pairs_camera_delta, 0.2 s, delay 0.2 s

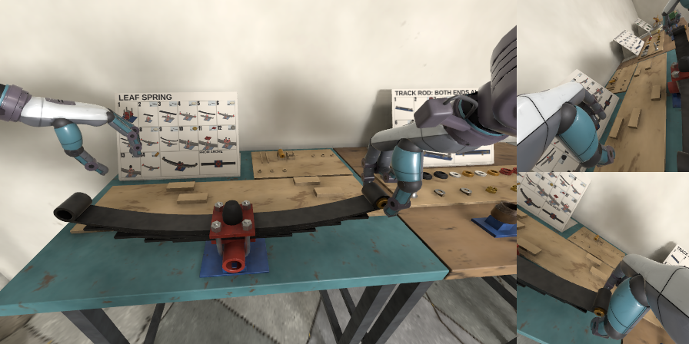R 232 42 383, 0 86 52, -5 -52 86, 35, tips 22 20 153, 21 96 155, 9 54 93. L -335 -33 475, 19 73 66, -69 57 -45, 57, tips 21 -19 153, 30 -97 155, 6 -96 155. Base. Head -4 31. Camera 386, 0 -86 -52

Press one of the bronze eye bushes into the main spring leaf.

R: position x=+1 y=+1 z=-2 thumb thumb_x=+0 thumb_y=+0 thumb_z=+0 index index_x=+0 index_y=+0 index_z=+0 middle middle_x=+0 middle_y=+0 middle_z=+0 | L: grip=-1 thumb thumb_x=+0 thumb_y=+0 thumb_z=+0 index index_x=+0 index_y=+0 index_z=+0 middle middle_x=+0 middle_y=+0 middle_z=+0 | base forward=+0 left=+0 turn_left=+0.0
